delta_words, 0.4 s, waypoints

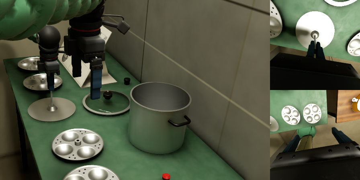R -92 333 665, 0 100 0, 48 0 -88, 110. L -295 598 1131, 0 100 0, 48 0 -88, 8. Base. Camera 1485, 3 46 89, 100 -7 0

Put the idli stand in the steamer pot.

R tipaway 0 L up 12 close 7 B500500500
